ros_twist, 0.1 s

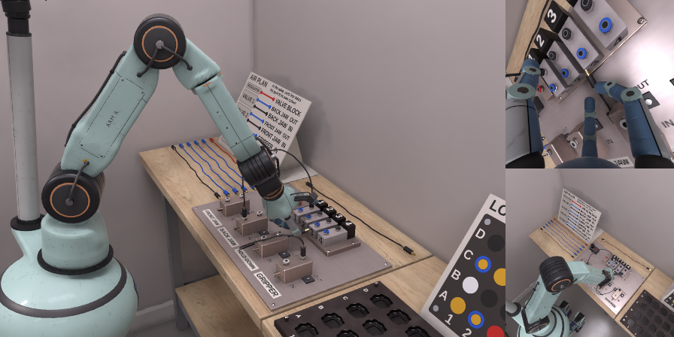R 460 -173 43, 51 5 -86, -85 -8 -51, 65, tips 0 -86 146, 15 9 146, -15 9 146. Camera -279 -1015 755, 53 73 -44, 81 -59 -2

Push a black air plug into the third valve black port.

twist: {linear: {x: 0.004, y: 0.003, z: -0.027}, angular: {x: 0.00, y: 0.00, z: 0.00}}
gripper: {position: 0.065}
thumb: {thumb_x: 0.000, thumb_y: 0.000, thumb_z: 0.000}
index: {index_x: 0.000, index_y: 0.000, index_z: 0.000}
middle: {middle_x: 0.000, middle_y: 0.000, middle_z: 0.000}
